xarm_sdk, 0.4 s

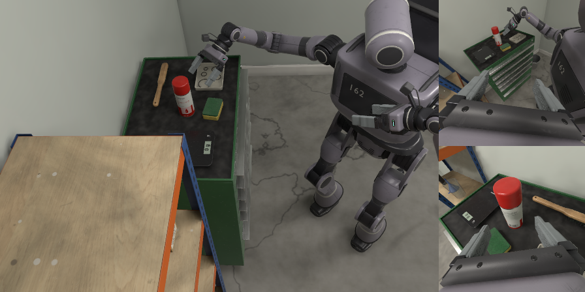R 460 -548 139, 83 -1 -56, -1 -100 0, 94. L 326 98 312, 13 -87 -48, -95 2 -30, 94. Camera 1089 456 1211, -34 -51 -79, -75 65 -10
right.set_servo_cartesian([459.6, -547.9, 139.1, 179.6, -56.3, 0.0])
right.set_gripper_position(850)
left.set_servo_cartesian([325.8, 97.5, 311.6, -147.9, -55.7, -118.8])
left.set_gripper_position(850)

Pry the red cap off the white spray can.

right.set_servo_cartesian([475.0, -548.1, 124.6, 179.9, -58.1, -0.3])
